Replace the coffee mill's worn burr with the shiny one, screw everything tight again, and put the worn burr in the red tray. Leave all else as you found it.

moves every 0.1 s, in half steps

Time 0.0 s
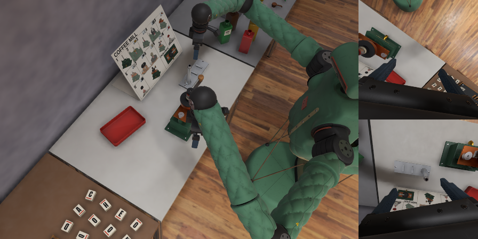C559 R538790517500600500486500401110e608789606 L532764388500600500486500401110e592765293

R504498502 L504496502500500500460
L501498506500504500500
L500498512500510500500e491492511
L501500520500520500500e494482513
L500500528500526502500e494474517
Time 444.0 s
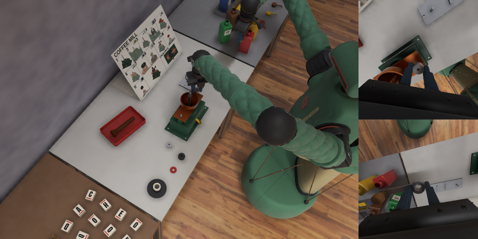C559 R593791538500600500450500414033e664773635 L538811469499600499597501525026e589706363

hold
hold
hold
hold
hold
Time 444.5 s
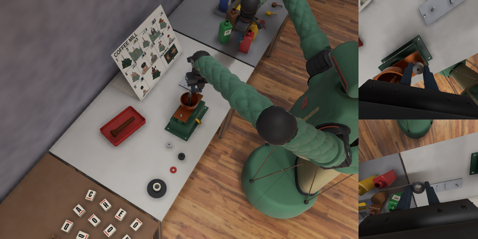C559 R593791538500600500450500414033e664773635 L538811469499600500597501525026e589706363

hold
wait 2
L502498498e490506513
L502500498
L502502498
L502504498
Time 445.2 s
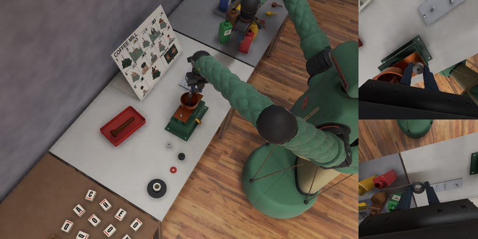C559 R593791538500600500450500414033e664773635 L538811469499600500597501525026e589705364

L502504498
L502504498e490508513
L502502498
L500500498
hold
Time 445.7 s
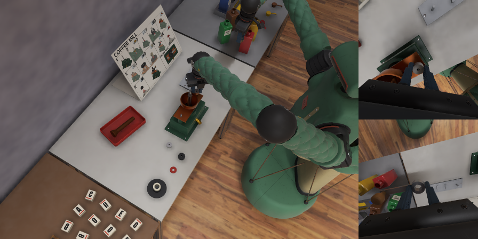C559 R593791538500600500450500414033e664773635 L538813469499600499597501525026e589705365

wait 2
L502500498
L502502498
L502502498
L500502498e490506513
L500504498
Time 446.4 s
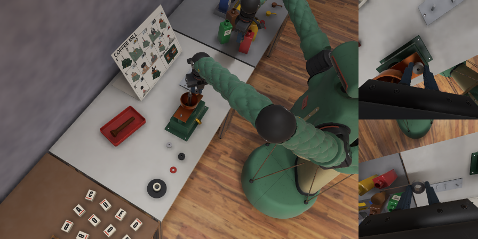C559 R593791538500600500450500414033e664773635 L538814469499600499597501525026e589706365

L502504498
L502504498
L500504498
L502504498
L500504498502500500500e490506513
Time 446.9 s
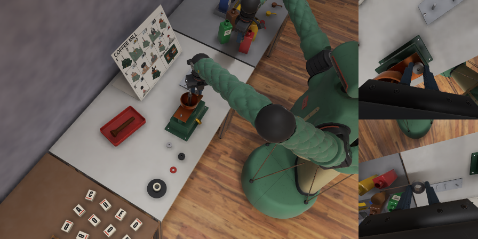C559 R593791538500600500450500414033e664773635 L538815469499600499597501525026e589706365

L502506498
hold
hold
hold
hold
L502506498500514500500
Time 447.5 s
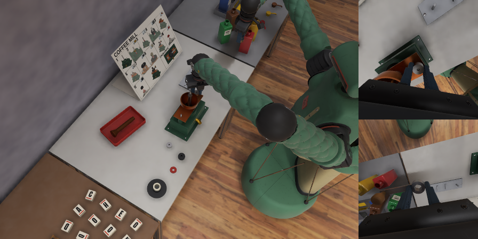C559 R593791538500600500450500414033e664773635 L538815469499600500597501525026e589705366

L500506498500532500500
L500506498500548500500
L500506498500558500500e465540487
L500506498500566500500
L500506498500574500500e464548483
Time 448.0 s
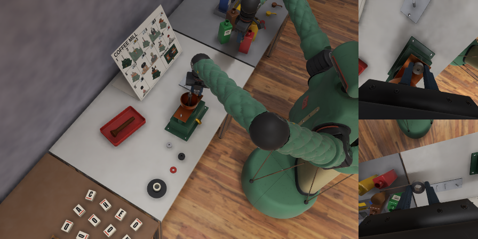C559 R593791538500600500450500414033e664773635 L538815469499600500598501481026e584712360

L500506498500574500500
L500506500500576500500e463548487
L500506500500576500500
L500506500500574500500e467546490
L500506498500570500500
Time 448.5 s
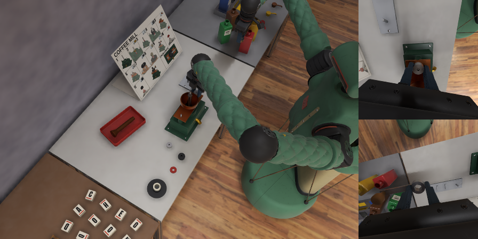C559 R593791538500600500450500414033e664773635 L538815469499600500564500424026e577722355

L500506498500566500500e472540494
L500506498500554500500
L500506498500542500500
L500506498500522500500
hold
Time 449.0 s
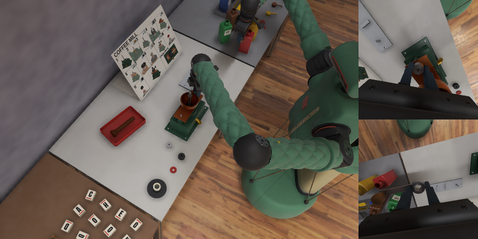C559 R593791538500600500450500414033e664773635 L538815469499600500526500404026e574728352

hold
L500506498500500500515
L500506498500500500510
hold
hold
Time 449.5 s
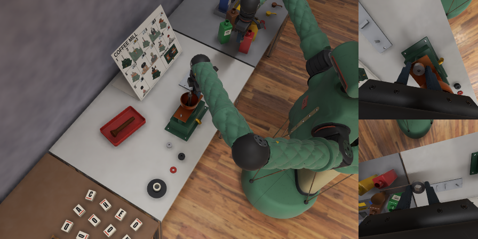C559 R593792538500600500450500414033e664774635 L538817469500600500526500403036e574728352

hold
hold
hold
hold
L500496498500498500500
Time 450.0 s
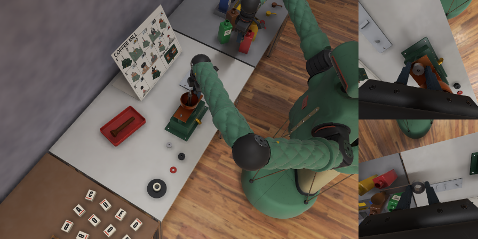C559 R593791538500600500450500414033e664773635 L538816469500600500526500403036e574728352

L502496498500482500500e498494514
L502496498500462500500
L502496498500444500500e507480521
L502498498502430500500
L502496498502420500500e515470528
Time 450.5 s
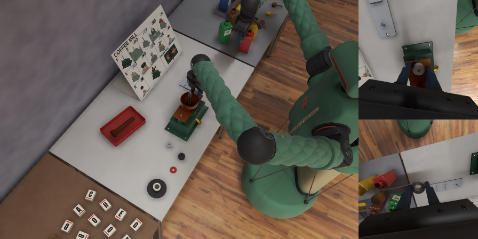C559 R593791538500600500450500414033e664773635 L538816469500600500567500426036e577723354

L502498498500414500500
L502496498500412500500e519464537
L500498498500412500500
L500496498500418500500
L502496496500424502500e519468537
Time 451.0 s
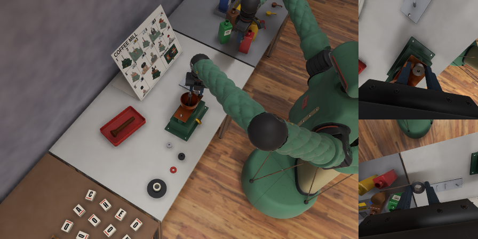C559 R593791538500600500450500414033e664773635 L538816469500600500600500496036e584712361

L502496496500436502500
L502496498500452500500e510480532
L500498498502472500500
hold
hold
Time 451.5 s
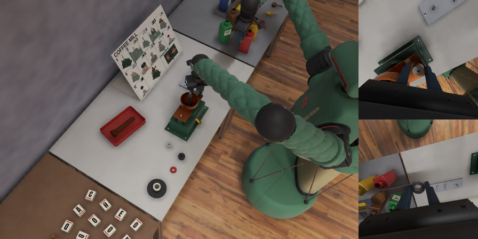C559 R593791538500600500450500414033e664773635 L538816469499600500597501526036e588706366

hold
L502496498500500500464
hold
hold
hold
hold
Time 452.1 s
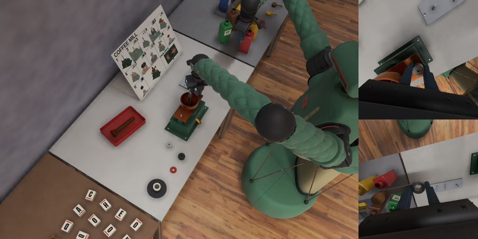C559 R593791538500600500450500414033e664773635 L538816469500600500597500526026e588706366

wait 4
L500500498
L501502496500504500500
L501502496500520500500
L501502496500538500500
L501502496500556500500e469536490
